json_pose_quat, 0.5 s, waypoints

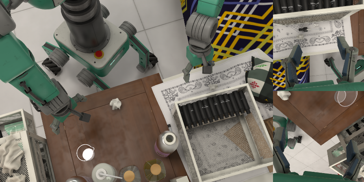R 297 -368 718, 0 0 -100, 0 -100 0, 116. L 552 12 694, 28 -19 -94, -52 -85 2, 76. Base. Camera 609 -393 1630, -20 23 -95, 80 60 -2
{"right": {"position": [0.297, -0.368, 0.718], "rotation": [0.001, -1.000, 0.000, 0.001], "gripper": 0.116}, "left": {"position": [0.552, 0.012, 0.694], "rotation": [0.055, 0.949, -0.266, 0.161], "gripper": 0.076}, "base": [0.000, 0.000, 0.000]}

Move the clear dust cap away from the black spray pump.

{"right": {"position": [0.297, -0.369, 0.717]}, "left": {"position": [0.588, -0.006, 0.587], "rotation": [0.067, 0.926, -0.314, 0.197], "gripper": 0.037}}
